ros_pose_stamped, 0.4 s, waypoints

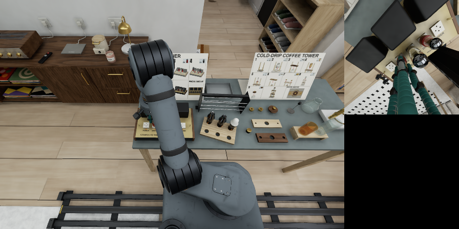R 416 269 114, 0 1 -100, 2 -100 -1, 27. Base. Camera 9 169 829, 53 0 -85, 1 -100 0
pose: {position: {x: 0.4161, y: 0.2691, z: 0.1143}, orientation: {x: -1.000, y: -0.010, z: -0.002, w: 0.004}}
gripper: {position: 0.0270}
base: {forward: 0.0000, left: 0.0000, turn_left: 0.000}

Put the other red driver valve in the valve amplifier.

pose: {position: {x: 0.4151, y: 0.2692, z: 0.1096}, orientation: {x: -1.000, y: -0.009, z: 0.000, w: 0.002}}
gripper: {position: 0.0208}
base: {forward: 0.0000, left: -0.0002, turn_left: 0.000}
